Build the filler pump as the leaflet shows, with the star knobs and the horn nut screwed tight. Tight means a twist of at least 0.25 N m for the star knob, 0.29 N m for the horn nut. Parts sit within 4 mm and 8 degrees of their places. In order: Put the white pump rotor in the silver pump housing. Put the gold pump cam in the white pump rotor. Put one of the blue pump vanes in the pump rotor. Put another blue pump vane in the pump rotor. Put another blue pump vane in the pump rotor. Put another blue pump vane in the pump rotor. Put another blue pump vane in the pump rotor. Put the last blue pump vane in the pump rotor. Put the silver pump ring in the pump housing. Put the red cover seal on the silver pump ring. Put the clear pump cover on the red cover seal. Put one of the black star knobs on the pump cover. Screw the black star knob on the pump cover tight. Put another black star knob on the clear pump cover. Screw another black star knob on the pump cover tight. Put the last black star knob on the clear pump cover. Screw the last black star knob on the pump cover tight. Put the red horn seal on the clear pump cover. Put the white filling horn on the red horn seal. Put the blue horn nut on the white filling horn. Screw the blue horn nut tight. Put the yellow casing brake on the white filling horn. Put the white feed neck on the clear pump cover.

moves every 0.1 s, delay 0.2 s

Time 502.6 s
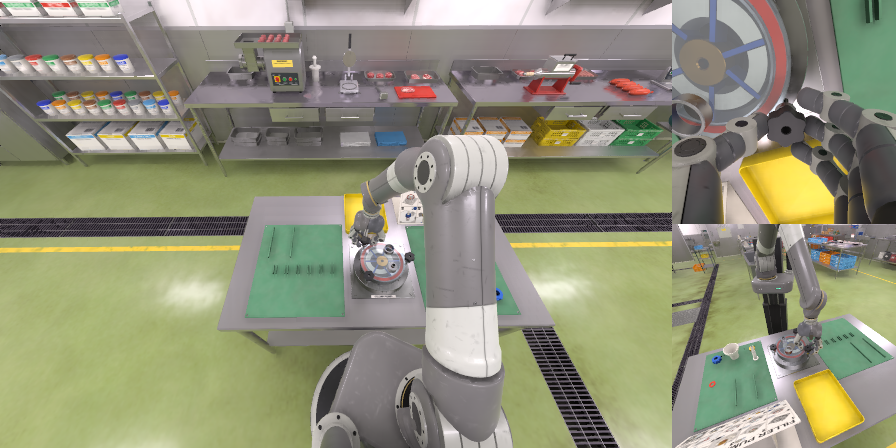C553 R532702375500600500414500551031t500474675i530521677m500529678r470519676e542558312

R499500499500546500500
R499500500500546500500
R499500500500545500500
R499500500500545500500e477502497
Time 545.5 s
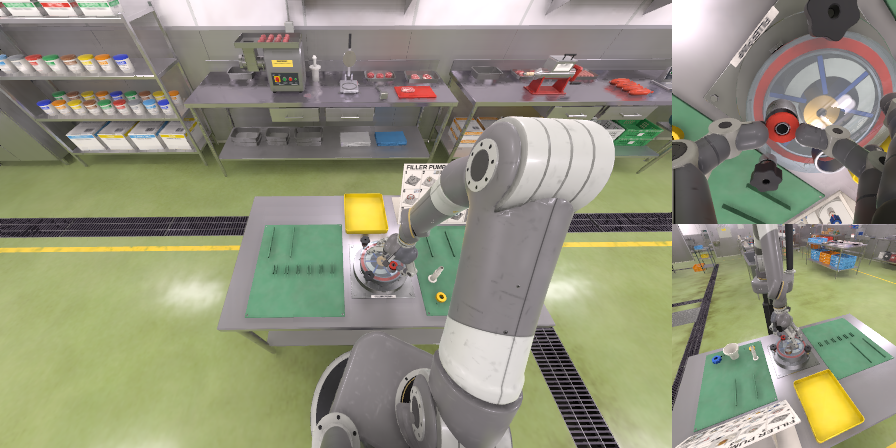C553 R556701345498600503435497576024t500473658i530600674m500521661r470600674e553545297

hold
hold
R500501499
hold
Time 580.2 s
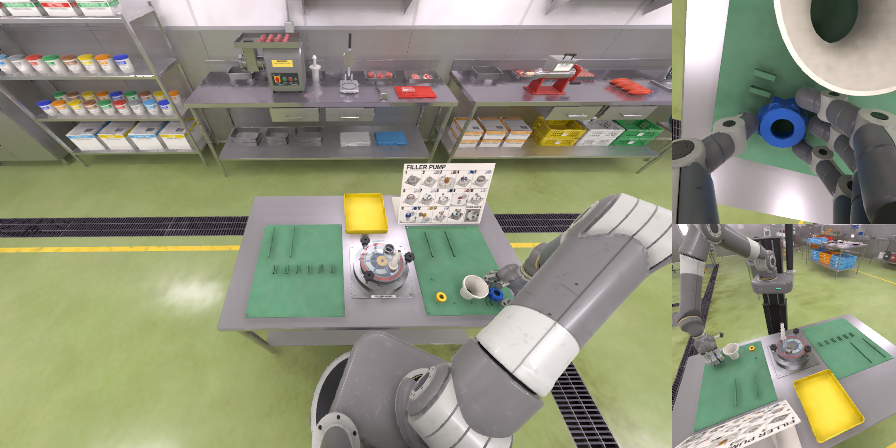C553 R661724325500600500474500597050t500461676i530518678m500535678r470521679e610575295

Rt500502500i500499500m500498500r500499500
Rt500506499i500498499m500496499r500497500
Rt500508498m500496499r500496499
Ri500497498
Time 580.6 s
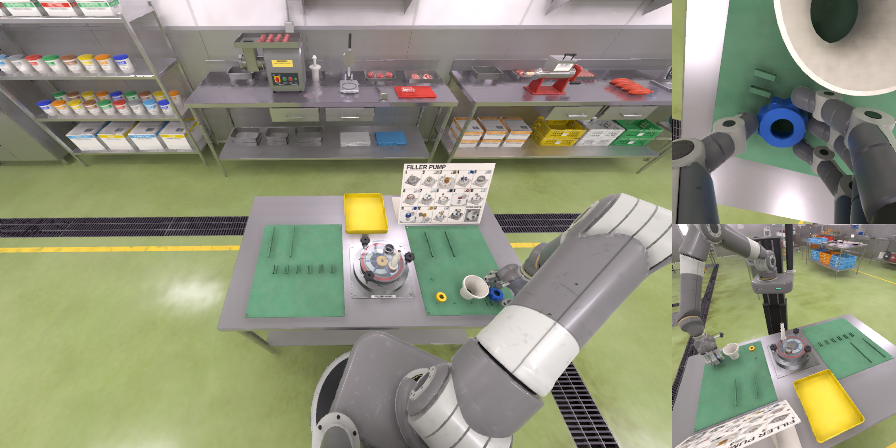C553 R661724325500600500474500597048t500462676i530516678m500534678r470521678e610575295

R500498500t500508498m500496499r500496499
R500495500t500508498i500496498m500495499
R500492500
R499490500t500509499r500495499
R500489500i500495499
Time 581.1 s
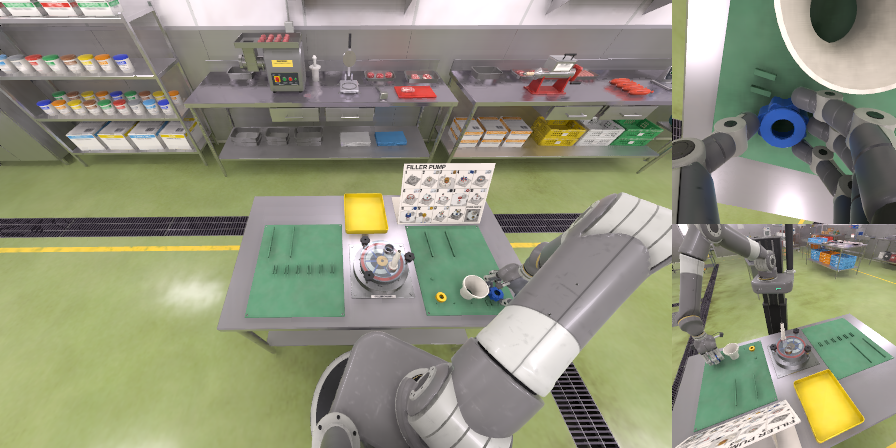C553 R661722325500600500474500597047t500463675i530516678m500534678r470521678e609574294

R501489500t500509498
R501491500r500495498
R500493500m500494499
R500496500t500510498
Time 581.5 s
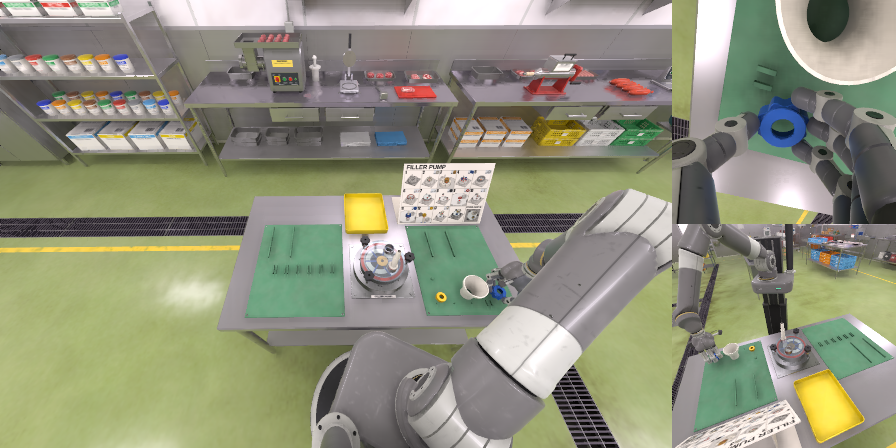C553 R661718325500600500474500597047t500463676i530515678m500534678r470520678e608571293

R500498500
Ri500495498
hold
Rt500511498r500494498
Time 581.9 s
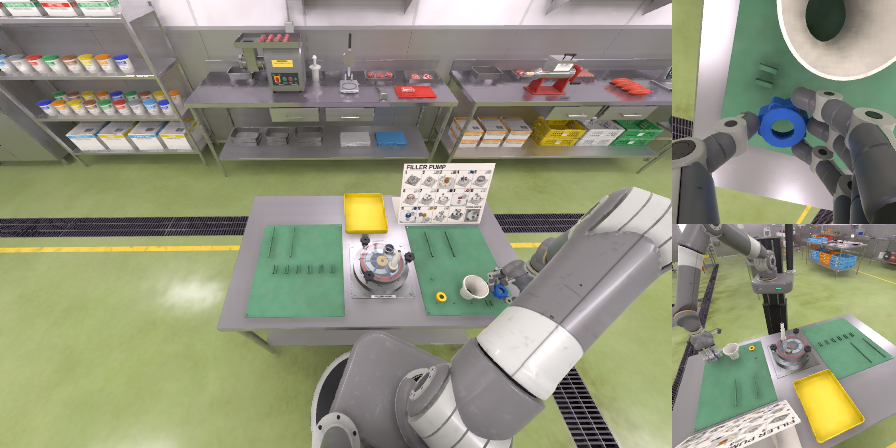C553 R661716325500600500474500597047t500463676i530515678m500534678r470520678e608570293

R500494500
R500486501500499500500
R499478500500498500500t500511497
R499472500500498500500e487483496
R500466501500498500500
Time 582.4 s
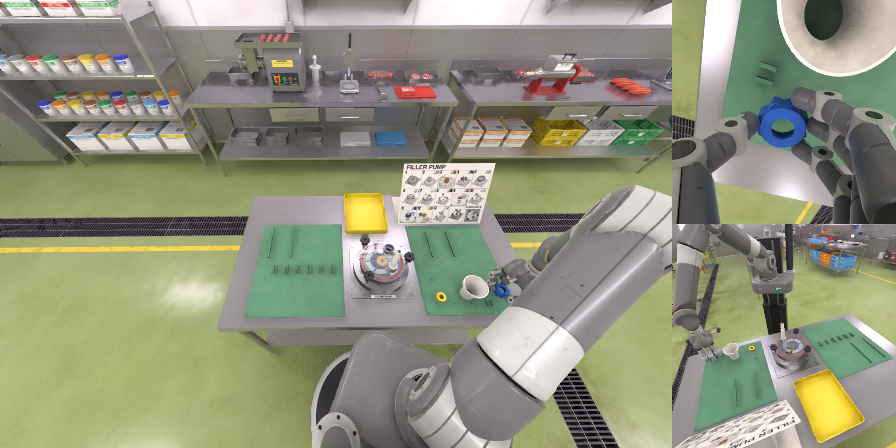C553 R661712325500600500473500596047t500463676i530515678m500534678r470520678e606567292

R499463503500497500500
R496466503499495500500
R492470502499493500500
R487476502500489500500
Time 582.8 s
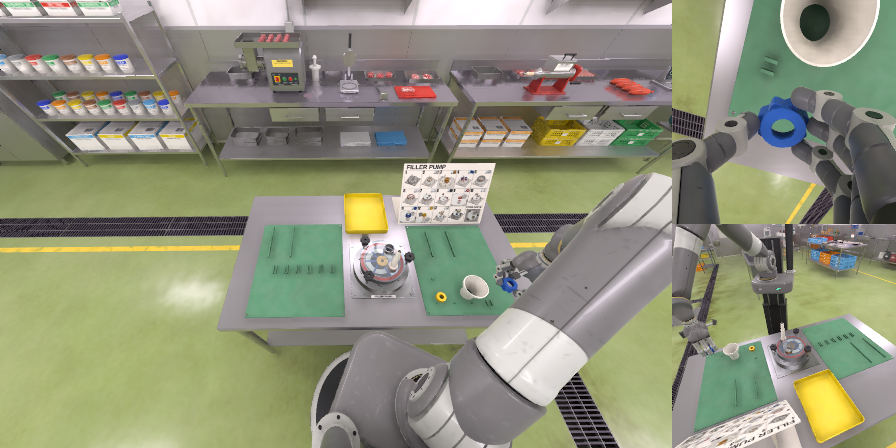C553 R660697326500600500469500595047t500463676i530515678m500534678r470520678e599558288

R483481502500485501500
R481485502499483501500
R480487504499482500500
R478488504500482500500
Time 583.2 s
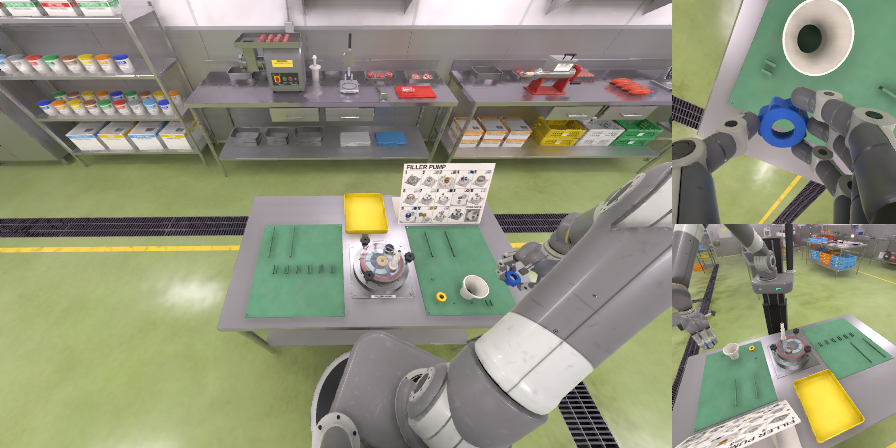C553 R654687327500600500452500587047t500463675i530515678m500534678r470520678e594551284

R479487503500482500500
R479487503500483501500
R479488504500483501500
R480488504500482500500
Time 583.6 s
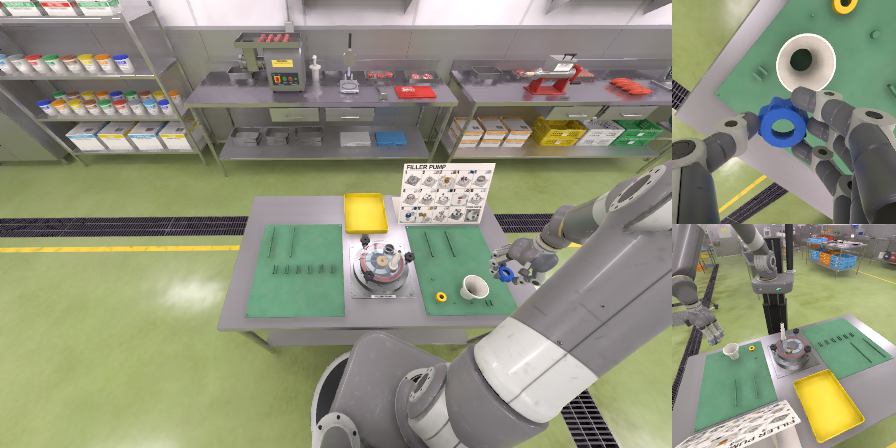C553 R645682328501600500429501571047t500463675i530515678m500534678r470520678e589545280

R479488504499482500500
R479488503499482501500
R478488503500482501500
R478487502500483500500
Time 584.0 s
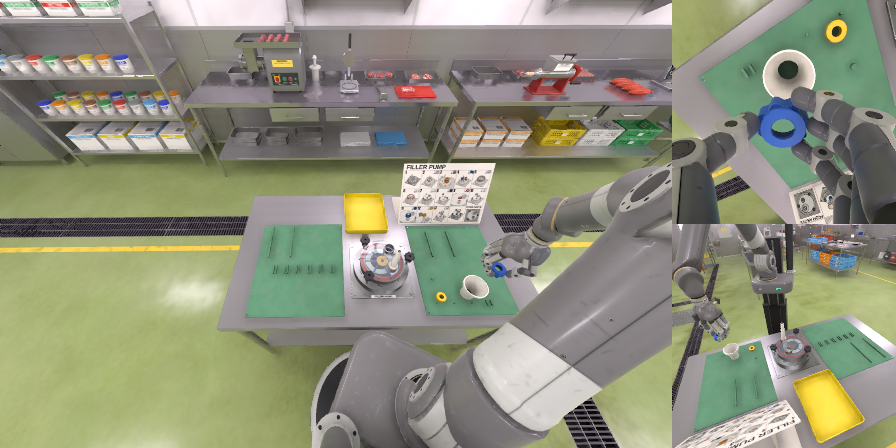C553 R636676330501600500413501549047t500463675i530515678m500534678r470520678e584541276

R479486502500483500500
R479486503500482501500
R479487503500482501500
R478488503500482500500
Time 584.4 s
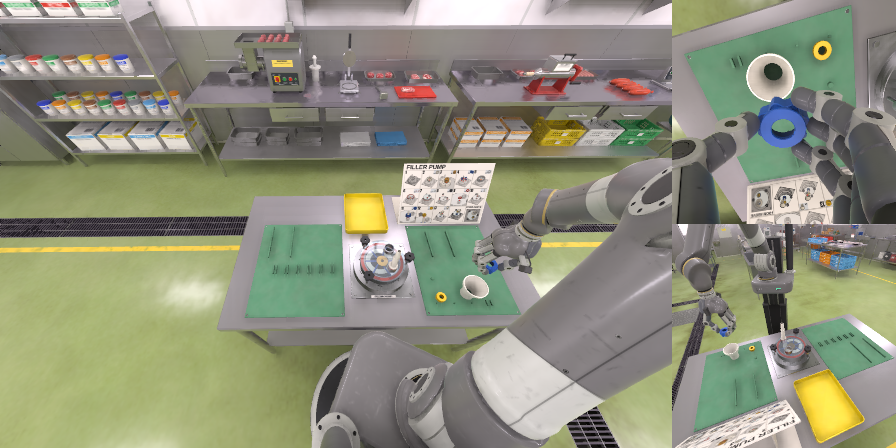C553 R627671332500600500403500523047t500463675i530515678m500534678r470520678e579537272

R477488503499482500500
R475490504499483500500
R473493505500483500500
R469495506500482501500
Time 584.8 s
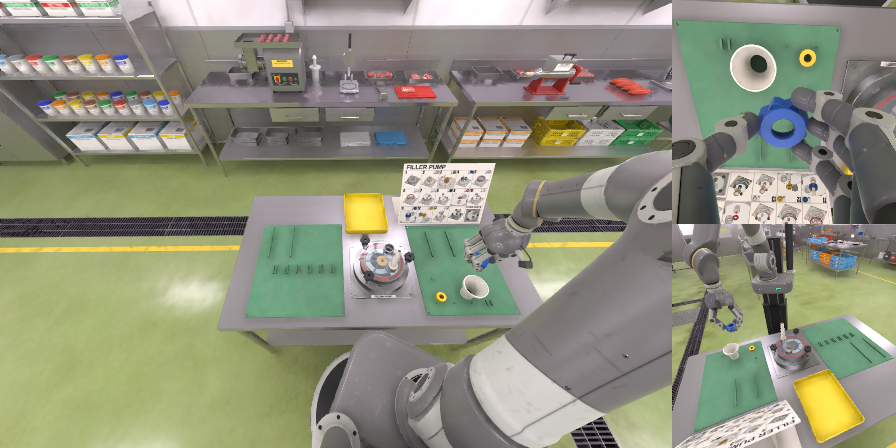C553 R618666333501600500400501499047t500463675i530515678m500534678r470520678e575534269

R466496507500482501500
R464498508500482500500
R464498508500482500500
R465498507500483501500
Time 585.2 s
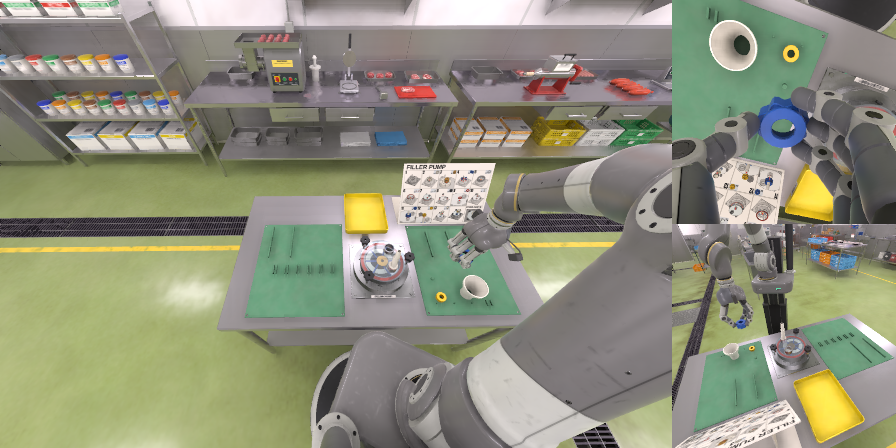C553 R603663337500600500405500468047t500463675i530515678m500534678r470520678e568532266

R466499507500483501500
R465498507500482500500
R464497508500482500500
R463496508500482501500
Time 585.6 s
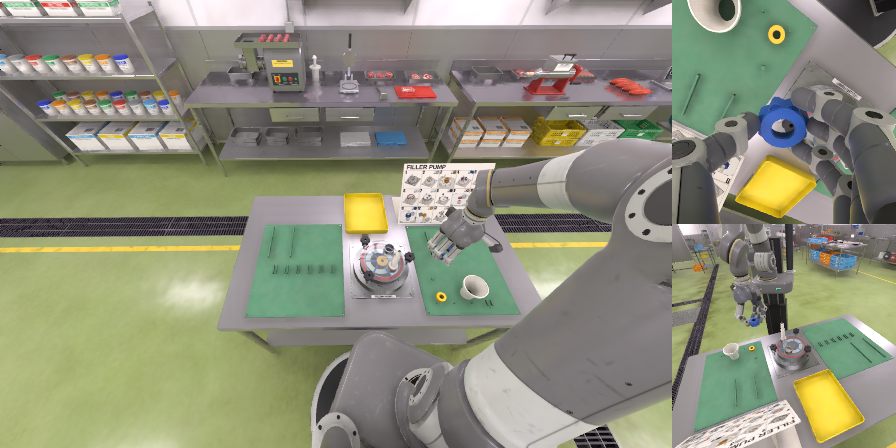C553 R587663340500600500417500444047t500463675i530515678m500534678r470520678e564531266

R464498508500482501500
R466499508500483500500
R467500507500483500500
R470503505500483501500
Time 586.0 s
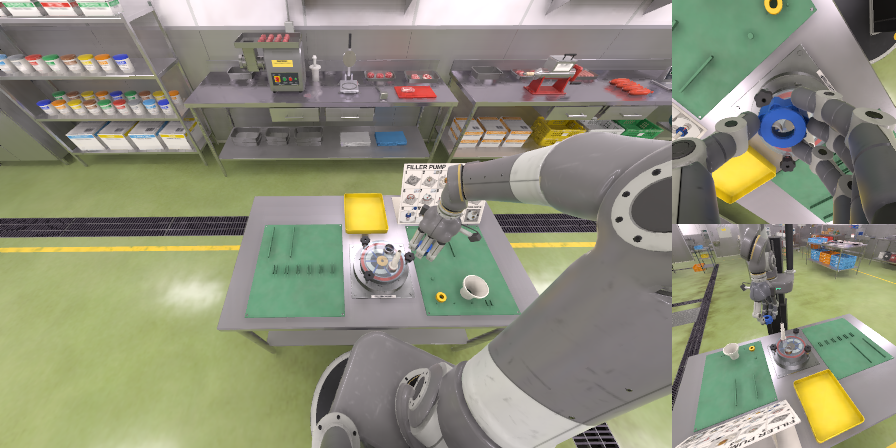C553 R571661344500600500436500423047t500463675i530515678m500534678r470520678e561531267

R475508503500485501500
R482510501500488501500
R488510500500491500500
R493507499500494500500
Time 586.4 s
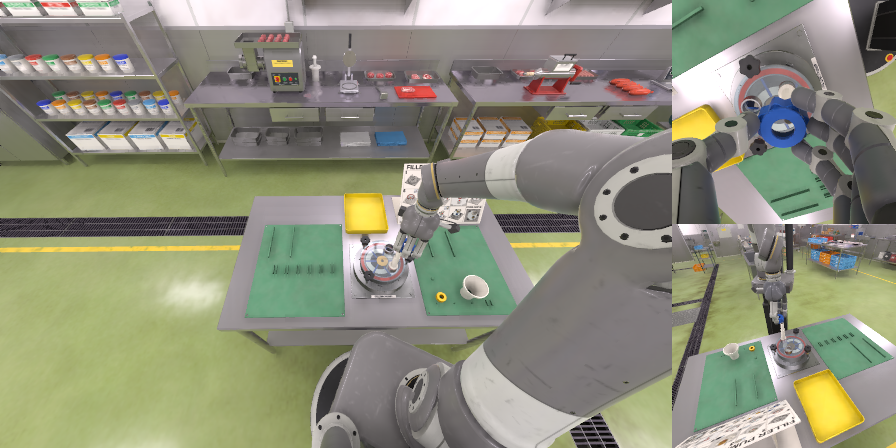C553 R558664346500600500456500410047t500463675i530515678m500534678r470520678e561531270

hold
hold
hold
hold
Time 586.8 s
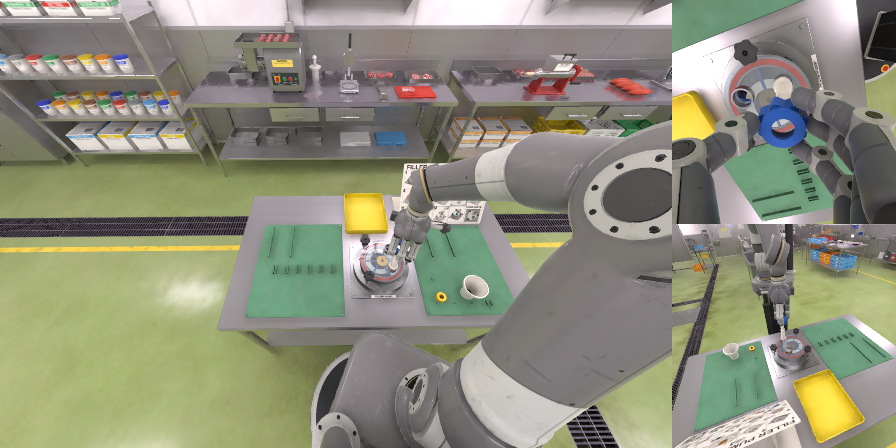C553 R556666346500600500463500407047t500463675i530515678m500534678r470520678e561532271

R500502501
R500505500
R500508500
R500510499
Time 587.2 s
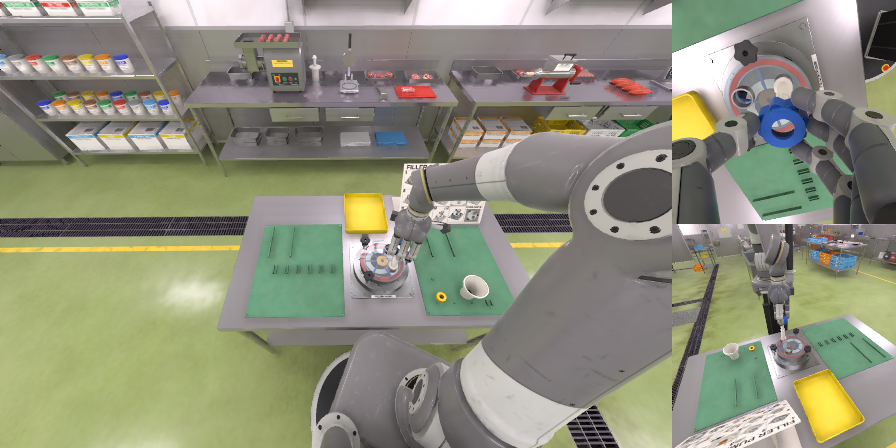C553 R556667346500600500463500407047t500463675i530515678m500534678r470520678e561532272

R500512499
R500512500
R499512500
R499513500
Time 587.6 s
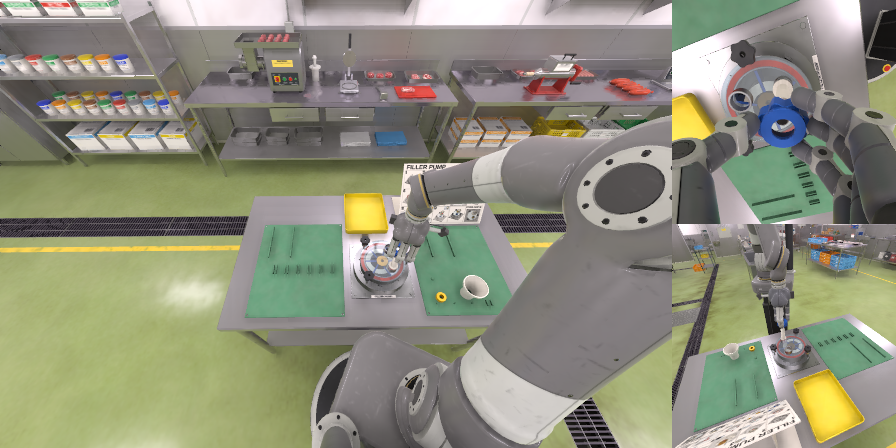C553 R556672346500600500463500407047t500463675i530515678m500534678r470520678e563534275

R500513500
R501513500
R501512499
R501510500
